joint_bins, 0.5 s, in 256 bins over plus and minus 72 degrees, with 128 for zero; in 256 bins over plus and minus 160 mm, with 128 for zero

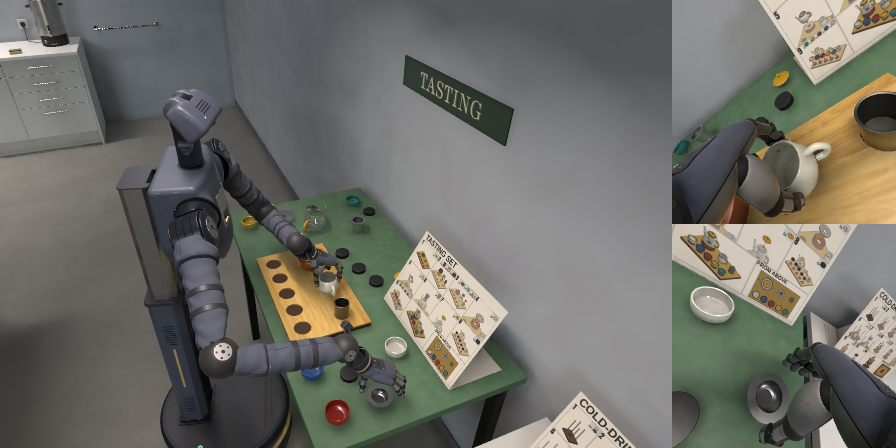R joints 20 62 -35 88 51 -42 21, 543 -436 60, 0 0 -100, 100 1 0, 86, tips 15 -4 124, 21 97 126, 4 97 125, -12 98 122, -28 98 106. L joints 28 15 -65 108 -6 -102 82, 440 28 64, 0 0 -100, -94 -35 0, 65, tips 15 -8 124, 24 -88 125, 6 -87 125, -10 -43 56, -22 -42 51. Torso joints 781. Base. Camera 324 -1249 1186, 9 82 -56, 99 -11 0

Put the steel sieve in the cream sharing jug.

128 128 128 128 128 128 128 228 128 128 128 128 128 128 128 128 128 128 128 128 128 128 128 128 128 128 128 128 128 128 243 127 157 130 129 109 128 128 110 129 128 129 131 128 130 132 128 128 128 128
